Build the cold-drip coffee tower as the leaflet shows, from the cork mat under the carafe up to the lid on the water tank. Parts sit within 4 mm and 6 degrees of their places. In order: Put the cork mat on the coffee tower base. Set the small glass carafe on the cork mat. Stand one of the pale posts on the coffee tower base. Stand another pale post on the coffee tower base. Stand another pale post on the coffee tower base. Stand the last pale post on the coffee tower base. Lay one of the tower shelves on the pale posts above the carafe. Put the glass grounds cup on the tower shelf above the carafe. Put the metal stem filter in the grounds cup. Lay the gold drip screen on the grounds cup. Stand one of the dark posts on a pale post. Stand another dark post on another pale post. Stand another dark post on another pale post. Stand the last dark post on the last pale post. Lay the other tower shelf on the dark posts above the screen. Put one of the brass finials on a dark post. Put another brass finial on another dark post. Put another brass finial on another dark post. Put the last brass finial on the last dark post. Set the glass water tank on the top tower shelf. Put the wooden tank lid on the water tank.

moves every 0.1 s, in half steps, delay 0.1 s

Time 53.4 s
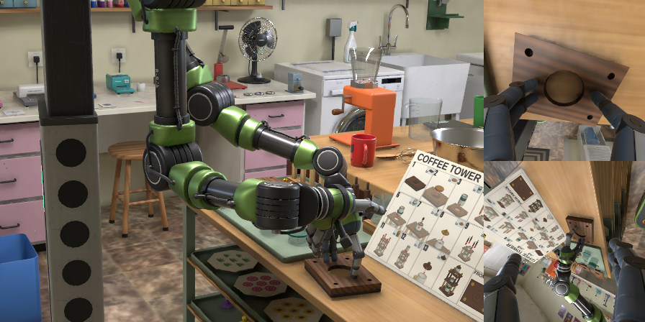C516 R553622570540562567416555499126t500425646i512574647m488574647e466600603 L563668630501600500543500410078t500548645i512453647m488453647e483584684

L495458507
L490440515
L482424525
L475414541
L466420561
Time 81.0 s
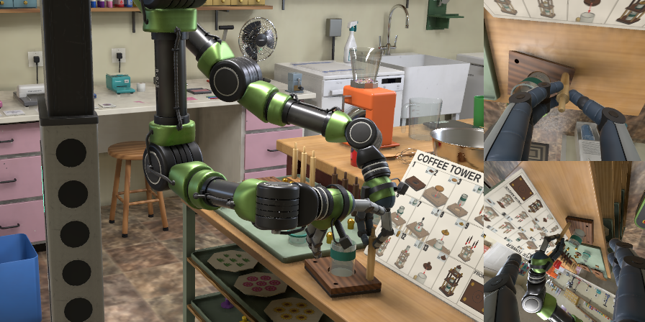C516 R553622569540562567416555499126t500425646i512574647m488574647e466600603 L577648617498600504543504410006t500513644i512490646m488491646e499566672

L500508502
hold
hold
hold
Lt500488495i500514494m500512495
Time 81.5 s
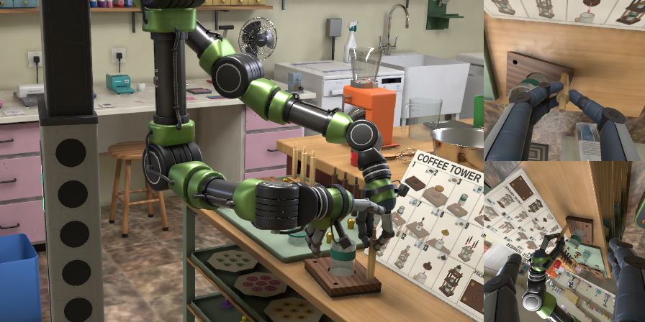C516 R552622569540562567416555499126t500425646i512574647m488574647e466600603 L578649617498600504543504410005t500513644i512490646m488491646e500564672

L496504501t500496498i500505498m500504498
Lt500501500i500499500m500499500
Lt500502500i500498500m500498500
Lt500502500i500497500m500497500
Lt500503500i500496500m500496500
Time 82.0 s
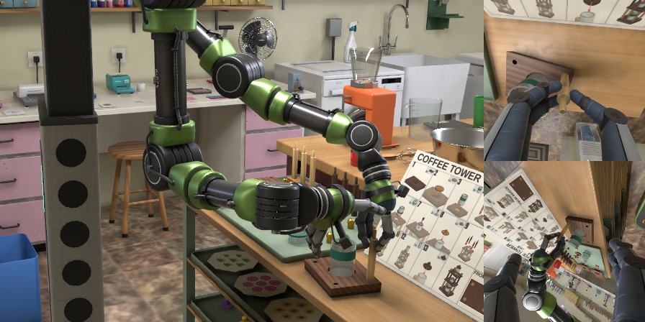C516 R553622569540562567416555499126t500425646i512574647m488574647e466600603 L577649617498600504543504410011t500516644i512488647m488489646e500564672

Lt500513501i500485500m500484501
Lt500514501i500484500m500483501
Lt500509501i500488500m500488500
Li500495500
L498496502
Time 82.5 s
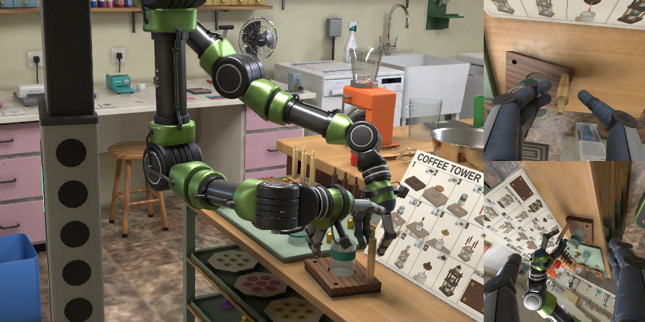C516 R553622569540562567416555499126t500425646i512574647m488574647e466600603 L577649617498600504543504410040t500529645i512472647m488473647e500564672

L498488502
L496474501
L494456501
L494438501
L495422503
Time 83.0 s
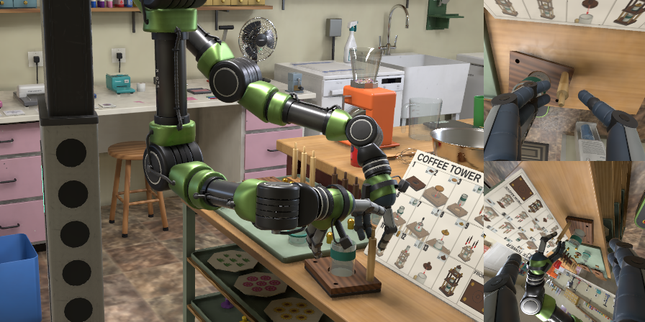C516 R553622569540562567416555499126t500425646i512574647m488574647e466600603 L577645617498600504543504410041t500529646i512472647m488472646e498567673

L496418510
L492434539500494500500
L484460572500490500500
L479482604500486500500
L475492617500484500500
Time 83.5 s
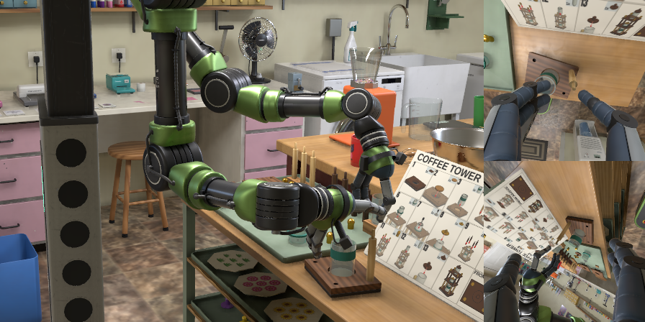C516 R553622569540562567416555499126t500425646i512574647m488574647e466600603 L576631624499600503546504411041t500529646i512472647m488472646e493574678

L476496624500482500500
L478498624500482500500
L478498622500484500500
L475498619500484500500
L475498619500484500500
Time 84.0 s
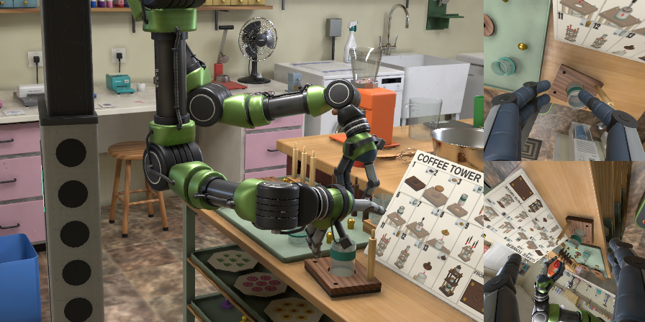C516 R553622569540562567416555499126t500425646i512574647m488574647e466600603 L571631651499600502557503418041t500529646i512472647m488472646e482586691

L478500622500484500500
L482500625500484500500
L484498625500482500500
L480496624500482500500
L478494624500484498500
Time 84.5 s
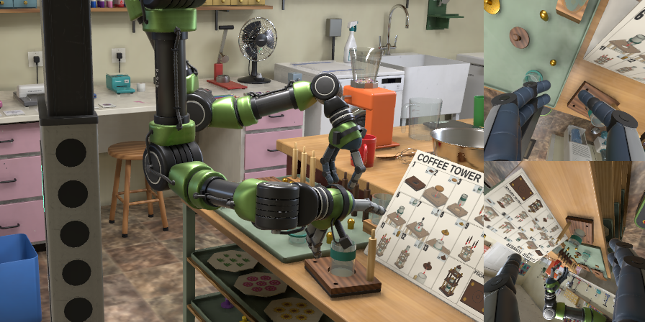C516 R553622570540562567416555499126t500425646i512574647m488574647e466600603 L567630677499600501567502426041t500529646i512472647m488472646e474592702

L476496626500484498500
L477498628500484500500
L479498626500482500500
L481498627500482500500
L484496625500480498500
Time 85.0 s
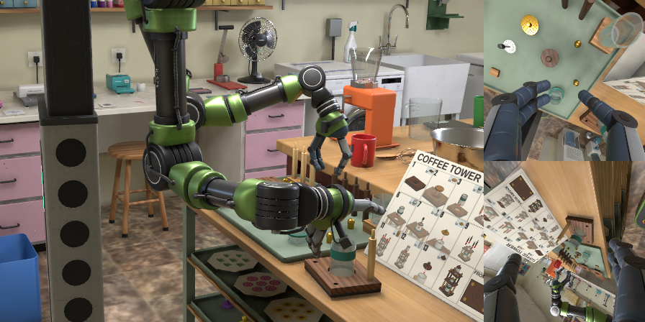C516 R553622569540562567416555499126t500425646i512574647m488574647e466600602 L563630705500600501576501435041t500529646i512472647m488472646e467595710

L484496623500480498500
L488496624500480500500
L494498627500480500500
L495500629500480500500
L495502629500480500500
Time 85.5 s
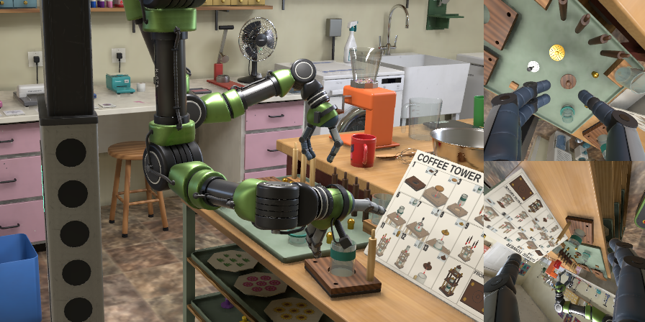C516 R553622570540562567416555499126t500425646i512574647m488574647e466600602 L561629732500600500585500447041t500529646i512472647m488472646e465595717

L500502628502478500500
L504500624502476500500
L507500621502476500500
L507500619502476500500
L507502619502476500500
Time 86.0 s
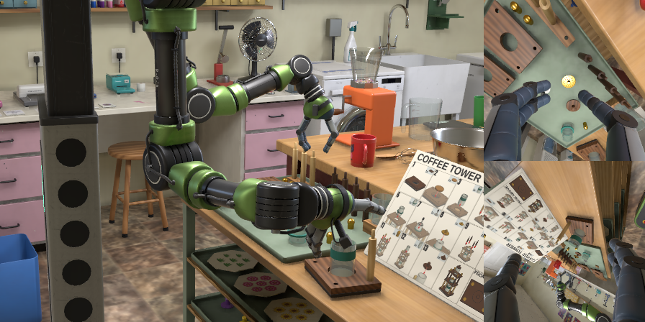C516 R553622570540562567416555499126t500425646i512574647m488574647e466600602 L562630759500600500593500462041t500529646i512472647m488472646e470592726

L507504621502476498500
L503506616500476498500
L501508608500478498500
L498512585500482500500
L500520563502488500500
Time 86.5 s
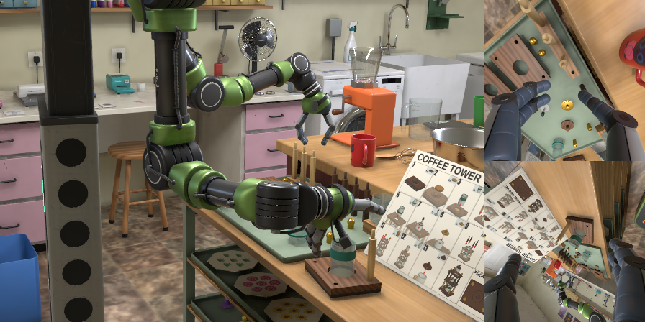C516 R553622570540562567416555499126t500425646i512574647m488574647e466600602 L563632784500600499598500479041t500529646i512472647m488472646e476586737

L500530535
L497538516
L497544504
L498546502
L498548500
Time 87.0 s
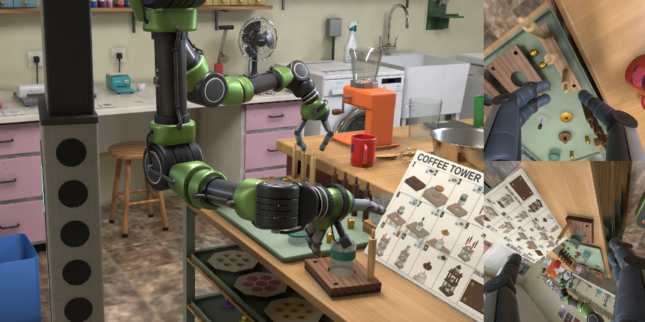C516 R553622570540562567416555499126t500425646i512574647m488574647e466600603 L563639791500600500598500483041t500529646i512472647m488472646e478584741

L498544500
L500538498
L500528498
L500516498
hold
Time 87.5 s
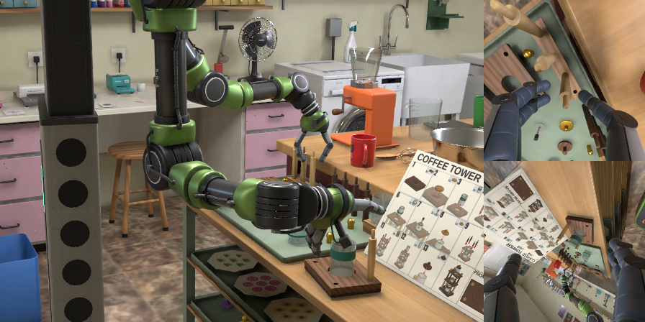C516 R553622570540562567416555499126t500425646i512574647m488574647e466600603 L563648791500600500598500483041t500529646i512472647m488472646e478584741

L498502500
L498500500500498500500
hold
hold
L502498498
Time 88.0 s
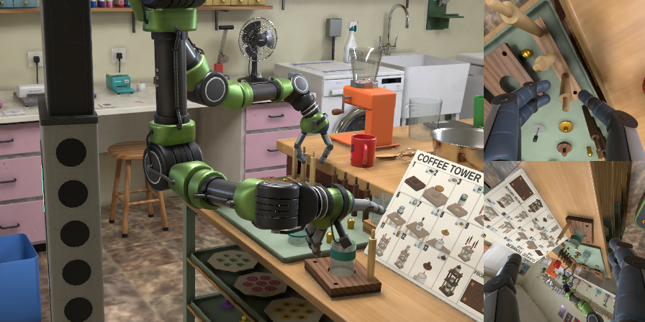C516 R553622570540562567416555499126t500425646i512574647m488574647e466600602 L563649791500600500599500484041t500529646i512472647m488472646e478583741

L507500497
hold
hold
L498498500
hold
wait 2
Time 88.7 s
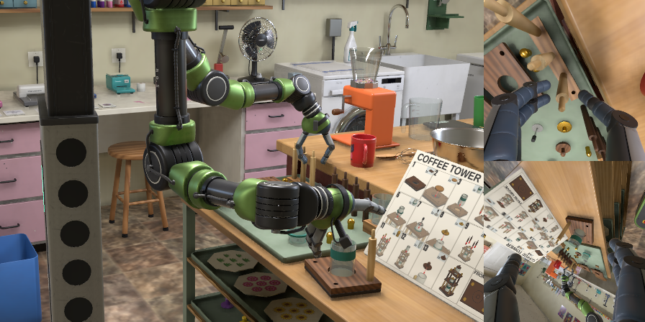C516 R553622570540562567416555499126t500425646i512574647m488574647e466600602 L565649791500600500599500484041t500529646i512472647m488472646e479583742

hold
hold
L498500498
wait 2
Lt500495500i500505500m500504500
hold
Lt500495500i500505500m500504500
Lt500495500i500505500m500504500
Lt500495500i500505500m500504500
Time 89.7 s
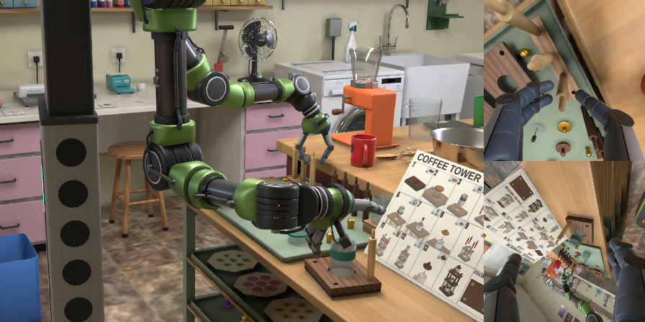C516 R553622570540562567416555499126t500425646i512574647m488574647e466600602 L565649790500600500599500484031t500524646i512477647m488476646e479583741

Lt500495500i500505500m500504500
Lt500495500i500505500m500504500
Lt500495500i500505500m500504500
Lt500495500i500505500m500504500
Lt500495500i500505500m500504500
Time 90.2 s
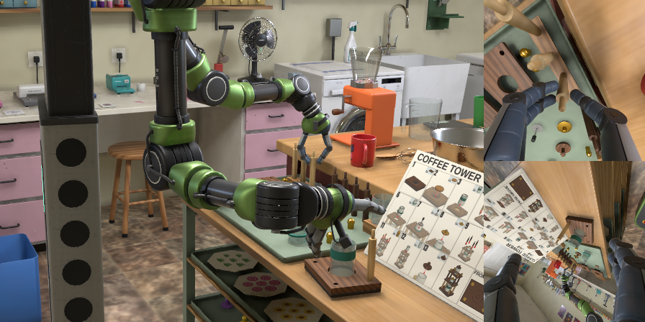C516 R553622570540562567416555499126t500425646i512574647m488574647e466600602 L565649790500600500599500484017t500516646i512484647m488482646e479583741

Lt500495500i500505500m500504500
Lt500495500i500505500m500504500
Lt500498499i500501499m500501500
Lt500491496i500507497m500506498
Lt500484491i500512494m500512495
Lt500480489i500516493m500516493
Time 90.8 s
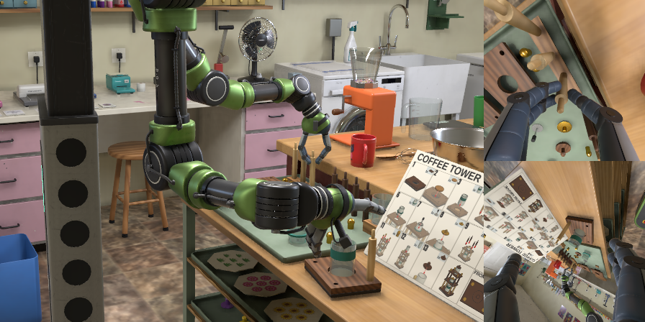C516 R553622570540562567416555499126t500425646i512574647m488574647e466600602 L565649790500600500599500484009t500512646i512488647m488485647e479583741

Lm500516493
Lt500482491m500517493
L500494498
L500486498
L500480498
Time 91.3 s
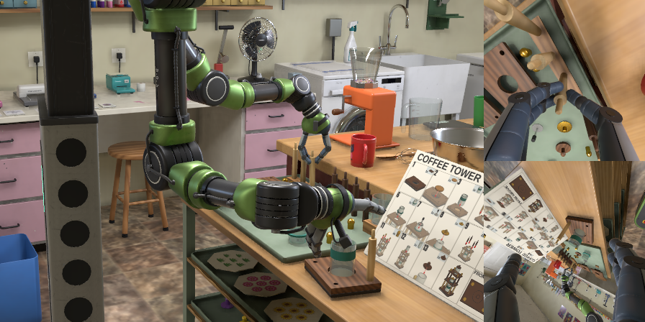C516 R553622570540562567416555499126t500425646i512574647m488574647e466600602 L565649790500600500599500484005t500510644i512490646m488485646e479583741

L498476498
L498472498
L498468498
L495460493500502500500
L493452483500504500500
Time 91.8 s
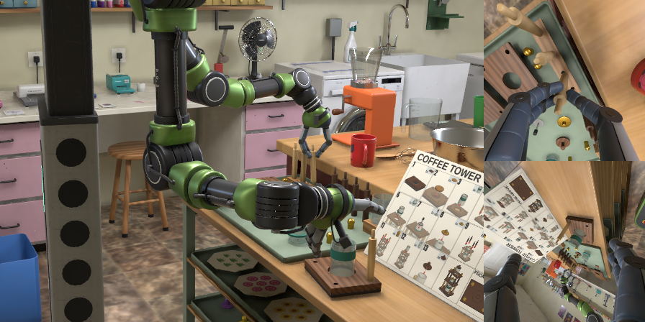C516 R553622570540562567416555499126t500425646i512574647m488574647e466600602 L565643790500600500599500484005t500510644i512490646m488485646e479583741

L482446463500510500500
L470444436500516500500
L459444414500522500500
L455444402500524500500
L456448396498524500500
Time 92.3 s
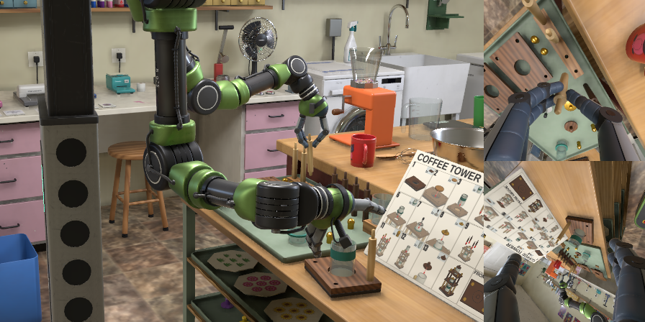C516 R553622570540562567416555499126t500425646i512574647m488574647e466600602 L560632779500600501596500473005t500510644i512490646m488485646e473588735

L461454390498522502500
L466462385498522502500
L469472381500522502500
L472480376498522500500t500483492i500513495m500518492
L478488373498524500500
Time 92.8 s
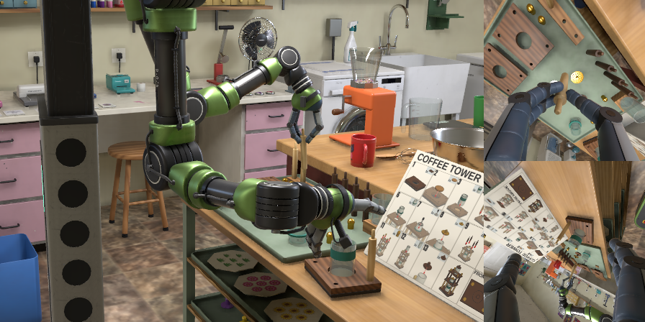C516 R553622570540562567416555499126t500425646i512574647m488574647e466600602 L552623754500600501591500458005t500510644i512490646m488485646e464594724

L484492372498522500500
L488496374498522502500
L490496377498520502500
L492498377500520500500
L492498377500520500500
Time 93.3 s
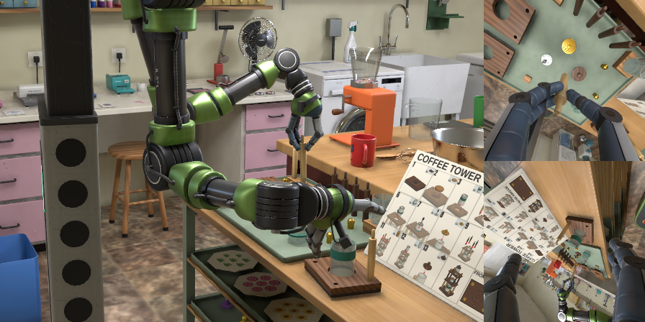C516 R553622570540562567416555499126t500425646i512574647m488574647e466600602 L549622727500600500582500443005t500510644i512490646m488485646e458597715

L491500379498520500500
L491502381498520500500
L495502382498520500500
L493500381498520500500
L493498379498520500500
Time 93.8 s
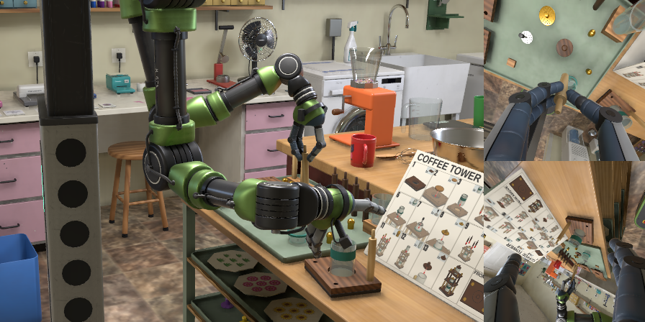C516 R553622570540562567416555499126t500425646i512574647m488574647e466600602 L548622700500600501573500431005t500510644i512490646m488485646e455598710

L491496379498520500500
L491496379498520500500
L493496381498522500500
L495498384498524500500
L499500384500522500500
